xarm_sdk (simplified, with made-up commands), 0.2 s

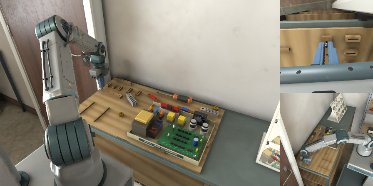R 546 363 54, 0 0 -100, 99 13 0, 8. Base. Camera -158 -390 702, 67 47 -57, 56 -83 -2
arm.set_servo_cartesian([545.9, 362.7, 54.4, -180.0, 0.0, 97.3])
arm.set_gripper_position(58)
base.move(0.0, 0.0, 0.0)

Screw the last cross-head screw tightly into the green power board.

arm.set_servo_cartesian([543.6, 352.2, 72.8, -180.0, 0.0, 106.2])
arm.set_gripper_position(0)
